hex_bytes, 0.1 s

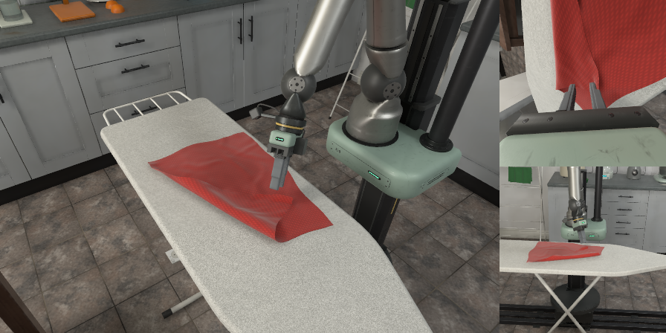R 67 551 611, -18 88 -44, 37 48 80, 26. Base. Camera 1491, 0 64 77, 100 -1 0

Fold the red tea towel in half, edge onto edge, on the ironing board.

8DF7E17B47C080C856C2E800800800
